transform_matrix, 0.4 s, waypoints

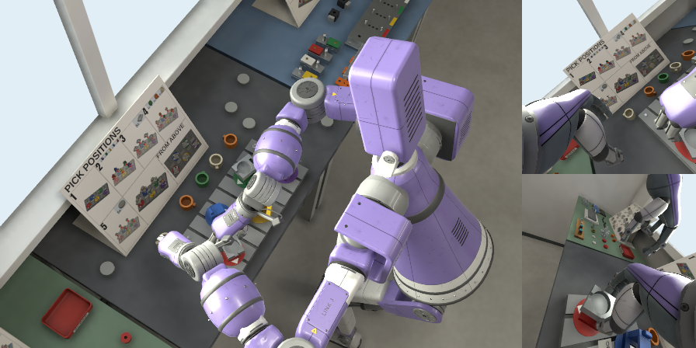R 377 269 97, 1 1 -100, 50 87 1, 48, tips 15 15 125, 23 78 125, 6 78 126, -10 43 56. L 439 390 183, 1 0 -100, -99 17 -1, 63, tips 15 -8 125, 23 -86 125, 7 -86 125, -10 -40 66. Base. Camera 32 742 1623, 22 -40 -89, -85 -52 2
right matrix: -0.866 0.500 0.007 0.377 0.500 0.866 0.010 0.269 -0.001 0.013 -1.000 0.097; gripper: 0.048; thumb: 0.015 0.015 0.125; index: 0.023 0.078 0.125; middle: 0.006 0.078 0.126; ring: -0.010 0.043 0.056
left matrix: -0.171 -0.985 0.006 0.439 -0.985 0.171 0.000 0.390 -0.001 -0.006 -1.000 0.183; gripper: 0.063; thumb: 0.015 -0.008 0.125; index: 0.023 -0.086 0.125; middle: 0.007 -0.086 0.125; ring: -0.010 -0.040 0.066
base: 0.000 0.000 0.000

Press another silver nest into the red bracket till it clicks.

right matrix: -0.866 0.500 0.008 0.377 0.500 0.866 0.012 0.266 -0.001 0.014 -1.000 0.111; gripper: 0.064; thumb: 0.015 0.006 0.125; index: 0.023 0.087 0.125; middle: 0.006 0.087 0.126; ring: -0.010 0.041 0.061
left matrix: -0.171 -0.985 0.007 0.439 -0.985 0.171 0.000 0.390 -0.001 -0.006 -1.000 0.183; middle: 0.007 -0.087 0.125
